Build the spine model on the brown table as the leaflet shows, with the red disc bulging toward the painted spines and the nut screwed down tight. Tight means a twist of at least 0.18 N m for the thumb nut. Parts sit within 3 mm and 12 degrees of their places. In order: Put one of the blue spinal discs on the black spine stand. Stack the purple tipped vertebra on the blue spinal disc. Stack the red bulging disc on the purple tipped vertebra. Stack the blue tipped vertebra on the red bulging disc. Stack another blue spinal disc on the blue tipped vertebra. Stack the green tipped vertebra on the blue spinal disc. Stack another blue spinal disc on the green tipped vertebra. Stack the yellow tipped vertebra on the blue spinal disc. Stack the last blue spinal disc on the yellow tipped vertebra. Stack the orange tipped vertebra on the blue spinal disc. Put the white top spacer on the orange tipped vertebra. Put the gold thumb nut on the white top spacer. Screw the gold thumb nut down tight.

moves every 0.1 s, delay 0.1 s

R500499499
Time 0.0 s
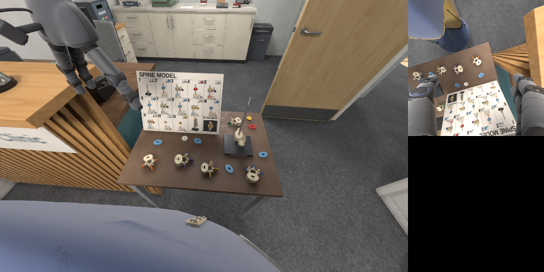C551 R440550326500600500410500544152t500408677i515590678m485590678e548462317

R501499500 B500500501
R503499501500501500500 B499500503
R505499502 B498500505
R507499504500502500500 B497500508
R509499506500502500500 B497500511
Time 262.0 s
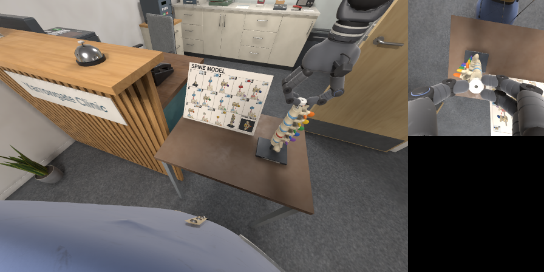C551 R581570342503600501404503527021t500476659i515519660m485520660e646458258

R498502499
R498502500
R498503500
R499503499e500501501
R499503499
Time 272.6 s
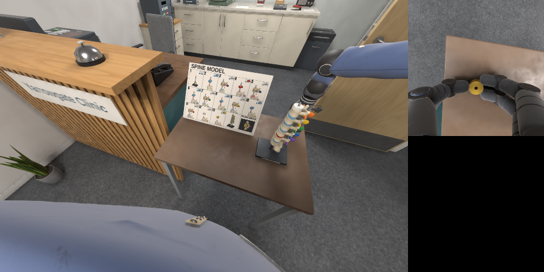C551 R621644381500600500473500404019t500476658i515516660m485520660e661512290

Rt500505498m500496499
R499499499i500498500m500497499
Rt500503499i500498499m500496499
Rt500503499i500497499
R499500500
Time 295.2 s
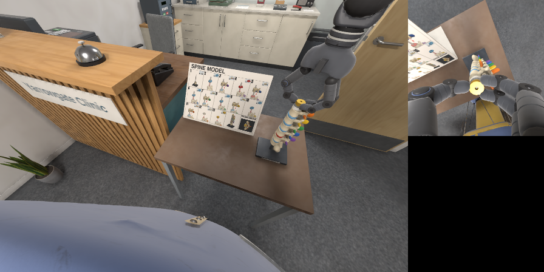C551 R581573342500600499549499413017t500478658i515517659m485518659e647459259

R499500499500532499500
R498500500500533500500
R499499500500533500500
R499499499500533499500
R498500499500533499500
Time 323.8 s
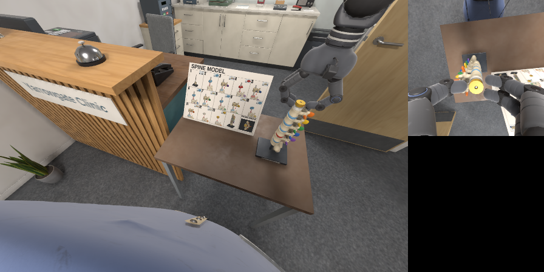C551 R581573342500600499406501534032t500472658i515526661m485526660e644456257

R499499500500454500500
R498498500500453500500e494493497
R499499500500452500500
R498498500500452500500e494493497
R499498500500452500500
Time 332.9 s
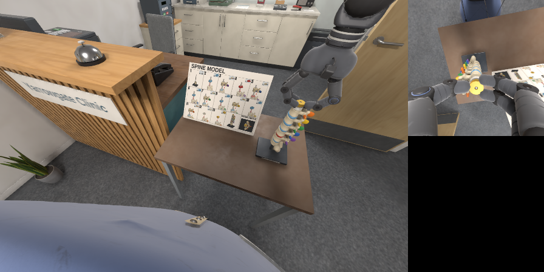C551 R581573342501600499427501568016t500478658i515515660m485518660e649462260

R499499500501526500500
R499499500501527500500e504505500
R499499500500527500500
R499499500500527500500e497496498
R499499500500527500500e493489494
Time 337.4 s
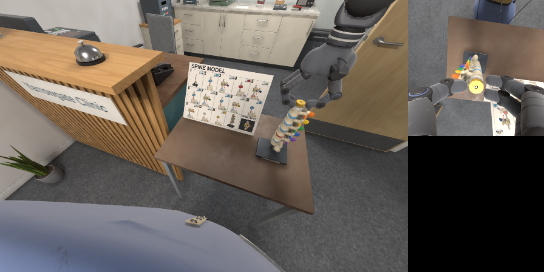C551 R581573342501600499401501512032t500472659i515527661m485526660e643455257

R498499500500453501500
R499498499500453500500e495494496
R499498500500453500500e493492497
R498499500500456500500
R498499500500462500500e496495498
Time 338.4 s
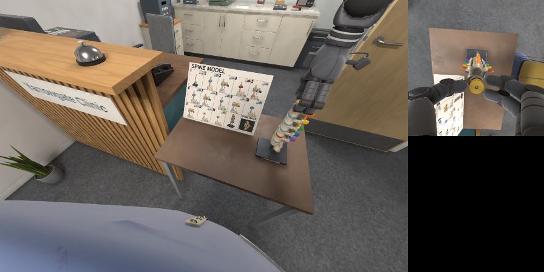C551 R581573342501600499468499405032t500472659i515527661m485526660e638450255

hold
Rt500505500i500494500m500495500
hold
Ri500494500m500495500
Rt500503500i500494500m500495500
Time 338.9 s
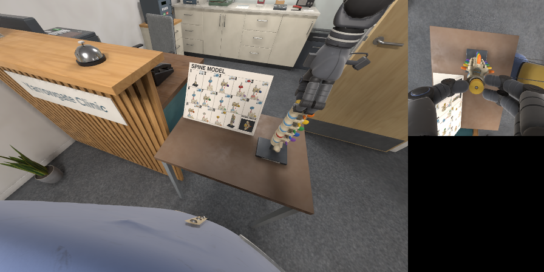C551 R581573342500600499468499405023t500476659i515522661m485522660e638449255

Rt500497500i500494500m500495500
Rt500497500i500494500m500495500
Ri500494500m500500499
Rt500504498i500498498m500498498
Rt500508497i500496497m500495498
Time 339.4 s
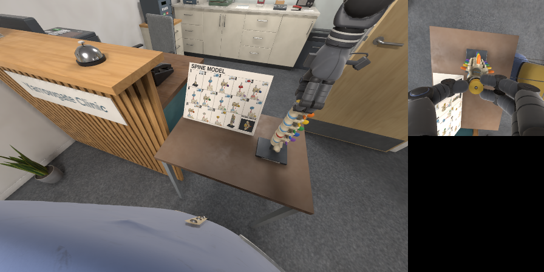C551 R581573342501600499468499405019t500475659i515516661m485518660e638449255

Rt500511495i500493495m500492496
Rt500507497i500495497m500495498
Rt500506498i500494497m500494498
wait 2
R498498500500501500500
R498498500500503500500
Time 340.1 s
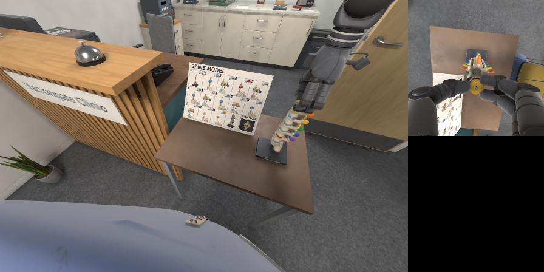C551 R581573342500600499467499406016t500478658i515516660m485517660e638449255

R498498500500505500500
R498499500500506500500t500507497m500493497
R499499500500508500500t500508496i500493497m500492496
R499499500500509499500t500509496i500492497m500491496
R498499500500510499500
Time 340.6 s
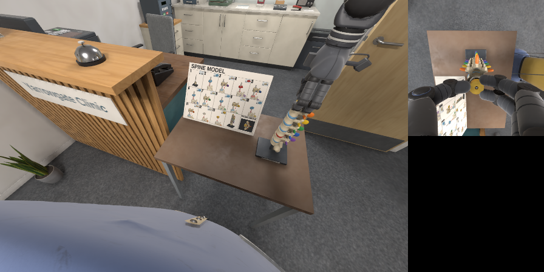C551 R581573342500600499456499410015t500478658i515516660m485518660e639450255

R498499500500510500500
R499499500500510500500i500492496
R498499500500510500500e500501500
R498499500500510500500
R498498499500509499500
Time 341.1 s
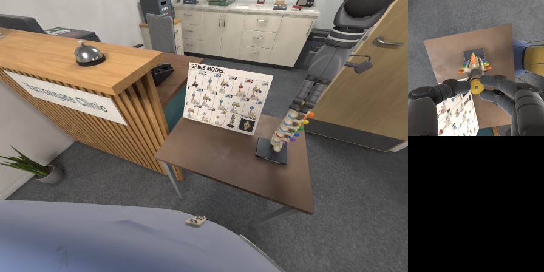C551 R581573342500600499438499421015t500478658i515515660m485517660e639451255

R498499500500509499500
R498499500500510500500
R498498500500510500500
R498499500500510500500
R498499500500510500500
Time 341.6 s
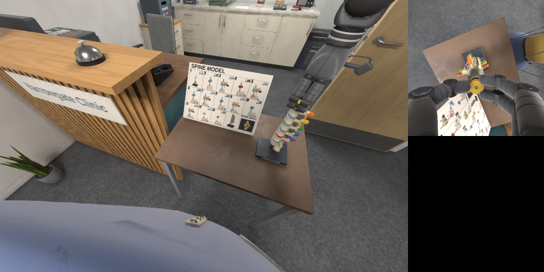C551 R581573342500600499425499433015t500478658i515515660m485517660e641452256

R498499500500510499500
R498499500500510499500
R498498500500510500500
R498498499500510500500e502501499
R498498499500510500500
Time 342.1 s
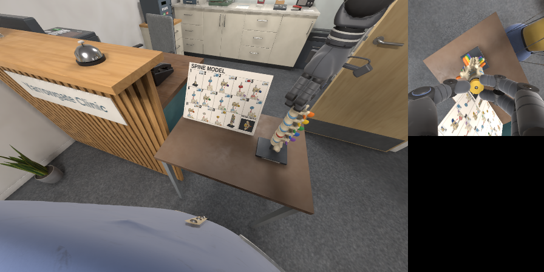C551 R581573342500600499414500448015t500478658i515515660m485517660e641453256

R498498499500510499500
R498498499500510499500
R498498500500510500500
R498498500500509500500
R499498499500509500500
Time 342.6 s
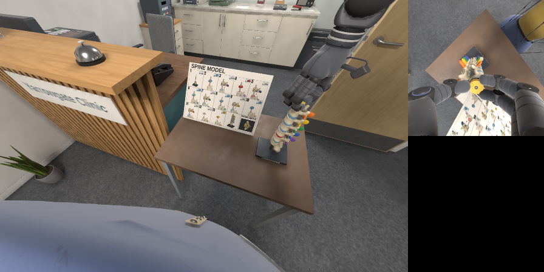C551 R581573342500600499407500463015t500478658i515515660m485517660e642453256

R499498499500510500500i500494497
R498498500500510500500e501501500
R498499500500510499500
R498498499500510499500
R498498499500510500500
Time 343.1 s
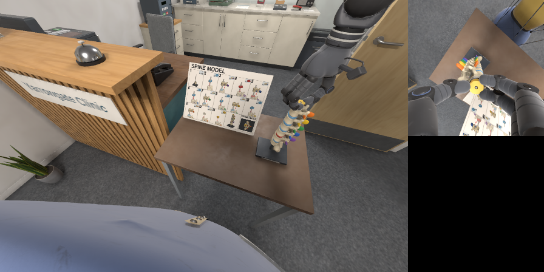C551 R581573342501600499402501480015t500478659i515515660m485517660e642454256

R499499499500510500500
R499498499500510500500
R499498500500510500500
R499498500500510500500
R499498499500510499500
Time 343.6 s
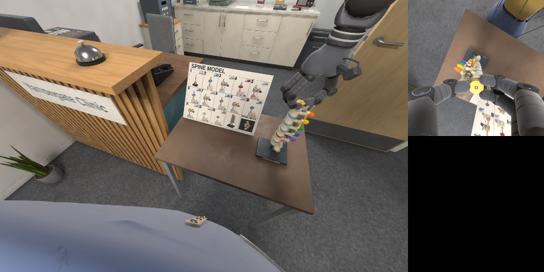C551 R581573342500600499400500498015t500478658i515515660m485517660e644455257

R498499500500510499500e500500500
R498499500500510500500
R498498499500510500500
R499499499500510500500
R498499500500510500500
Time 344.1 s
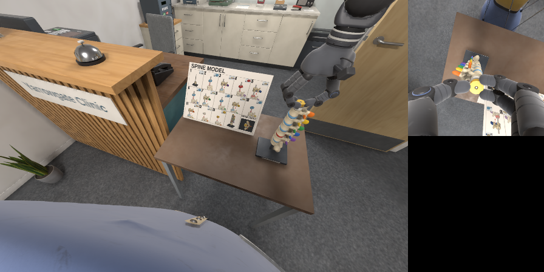C551 R581573342500600499402500518015t500478658i515515660m485517660e644456257

R498498499500510500500
R498498499500510499500
R498499499500510499500
R498499499500510500500e502501499
R499498499500510500500
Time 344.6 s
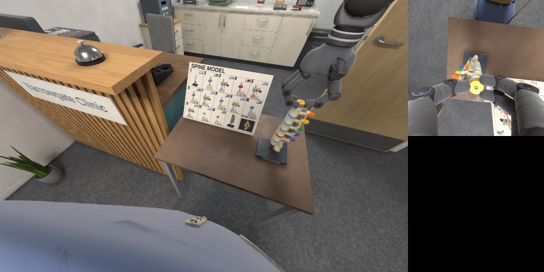C551 R581573342500600499406501534015t500478658i515515660m485517660e645456257

R499498499500510500500
R498499500500510500500t500509495i500494498m500490495
R498499500500510499500
R498498499500510499500
R498499499500509500500
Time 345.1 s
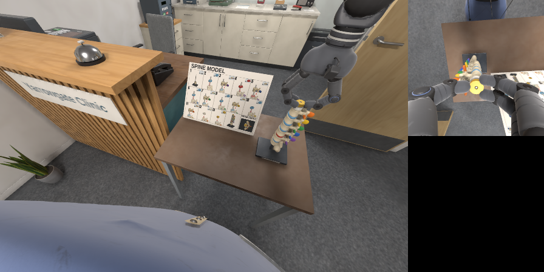C551 R581573342501600499414501550015t500478658i515515661m485517660e645457258

R499499499501507500500
R499498499501505500500
R498499499500504500500
R498499500500504499500
R498498500500504499500
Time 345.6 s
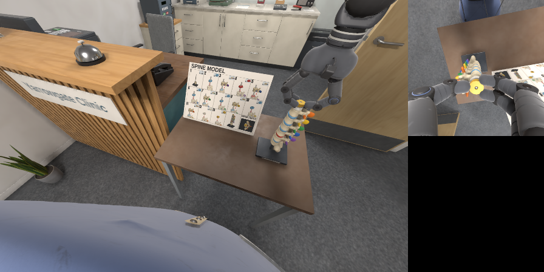C551 R581573342501600499419501558015t500478658i515515661m485517660e646458258

R498499500500504500500
R498499499500504500500
R499498499500503500500
R499498499500503500500e500499500
R498498499500504499500e499499500
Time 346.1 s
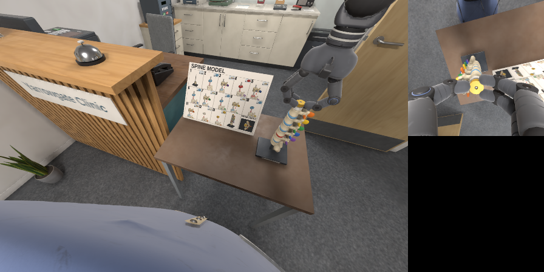C551 R581573342500600499422501562015t500478658i515515661m485517660e646458258

R498498499500504499500e500500500
R498498499500504500500
R498499499500507500500
R498499499500509500500
R499499499500510500500
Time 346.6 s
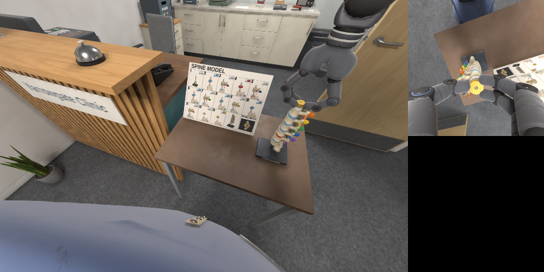C551 R581573342500600499429501570015t500478658i515514660m485518660e646458258

R499499500500510499500
R499499500500510499500i500497498m500489494
R499499500500510500500
R500499500500510500500e502501499
R500498500500510500500
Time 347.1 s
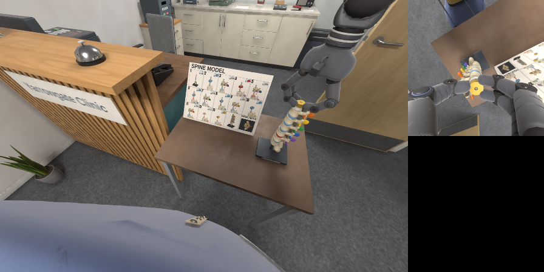C551 R581573342500600499442501582014t500479658i515512660m485518659e647459259

R499498500500510499500
R500498500500510499500
R500498500500508500500
R500498500500505500500
R500498499500504500500i500499500
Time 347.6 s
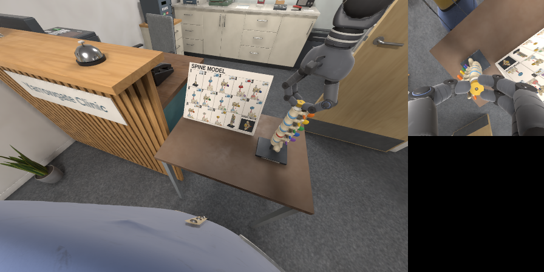C551 R581573342501600499455501589014t500479658i515512660m485519660e647460259

R500498500500504500500
R500499500500504500500
R500499500500504500500
R500499500500504500500
R500499499500504500500
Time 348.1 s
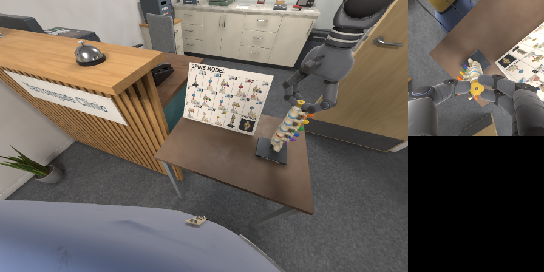C551 R581573342500600499460501592014t500479658i515512660m485519660e648460259

R500498499500504500500
R500499500500504500500
R500499500500504500500
R500499499500504500500
R500499500500507499500
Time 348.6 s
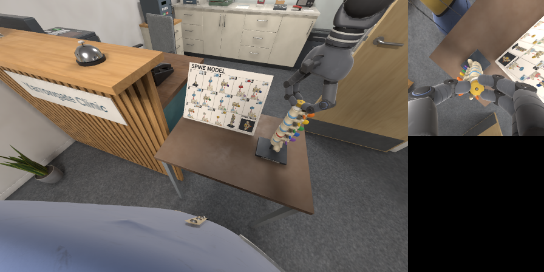C551 R581573342500600499467501594014t500479658i515512660m485519660e648461259

R500499500500509499500e500500500
R500499500500509500500
R500499499500508500500
R500499499500506500500m500487493
R500499500500504500500
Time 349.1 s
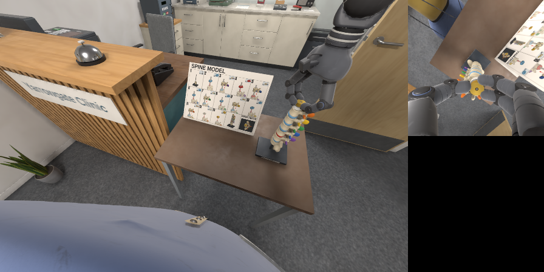C551 R581573342500600499479501598014t500479658i515512660m485519660e648461259

hold
hold
R499499499500500500500
hold
hold
hold
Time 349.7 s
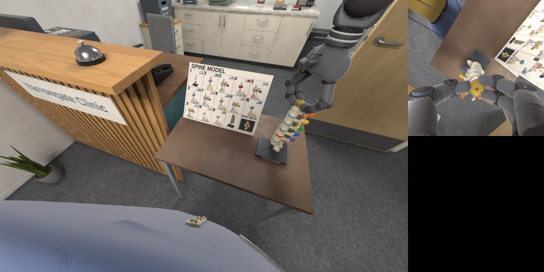C551 R580573342500600499479501598014t500479658i515512660m485520660e648461260

Rt500507497m500488495
Rt500503499i500499500m500495498
Rt500499500i500501500m500500501
Rt500498500i500502500m500501500
Rt500497500i500504500m500502500
R500499500t500496500i500505500m500503499
Rt500490500i500516499m500510499
Rt500492501i500519499m500513499
Ri500516499m500507500
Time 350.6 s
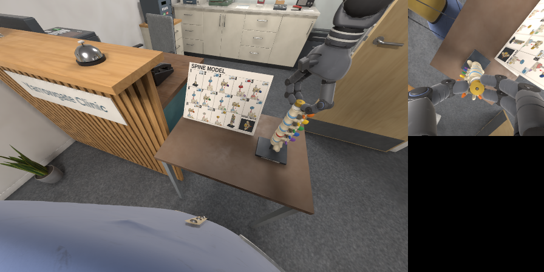C551 R580573342500600499480501598031t500471658i515523660m485528660e648461260

Ri500506500m500501500
Ri500499501m500498501
hold
hold
R499495499m500499500
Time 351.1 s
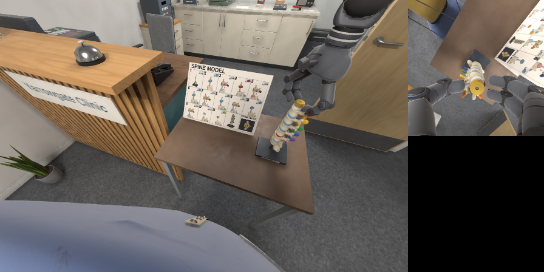C551 R580573342500600499480501598041t500468659i515531660m485531660e648461260

R499490499500501500500t500499500i500501500m500501500
R499483500i500501500m500501500
R499478500t500498500i500502500m500502500
R498472499t500498500i500502500m500502500e493488490
R497467498e491485487
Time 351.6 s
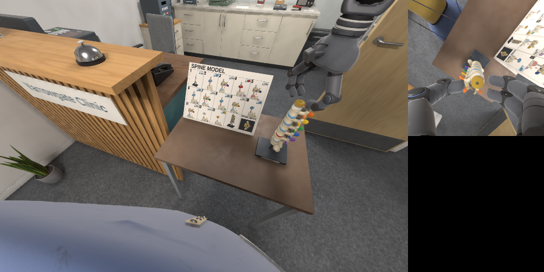C551 R581565342500600499481501598043t500466659i515532660m485532660e646457256

R499466493500500499500t500495505i500506505m500505505e491484482
R501468487t500497503i500502500m500501500e488477473
R503471483t500496506i500509511m500508511e490478469
R504473480t500496507i500503504m500503504e497487471
R505477477t500491512i500505511m500505511e503495472
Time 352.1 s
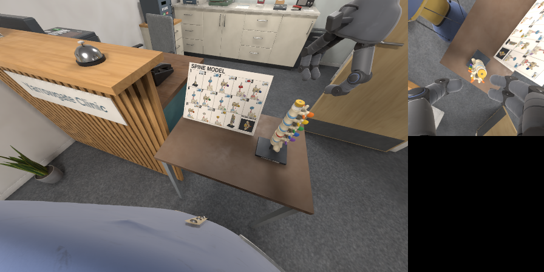C551 R582547335501600500481500598058t500460666i515541669m485540669e641447242

R506479475t500492507i500501501m500501501e504496471
R505482475t500496505i500505507m500506507
R503486478t500498500i500502501m500503501
R501490483t500497502i500508505m500509505
R500493488t500487502i500514503m500513503
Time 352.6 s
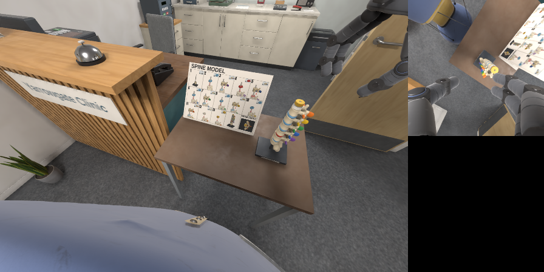C551 R585539323501600500481500598072t500452675i515546675m485546675e643445229

R499495494
R499497497
hold
hold
Rm500501500
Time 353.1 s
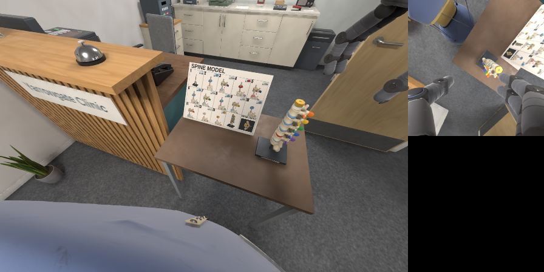C551 R585538321501600499481501598095t500440677i515558678m485558678e643445227

R498499500
hold
hold
hold
hold
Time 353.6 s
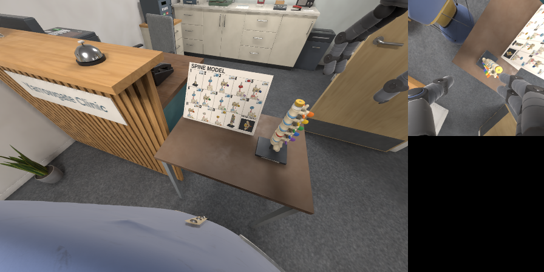C551 R585538321501600499481501598096t500440677i515559678m485558678e643445227

hold
hold
hold
hold
hold
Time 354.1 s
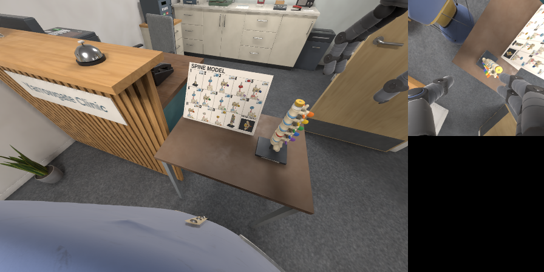C551 R585538321501600499481501598096t500440677i515559678m485558678e643445227

done
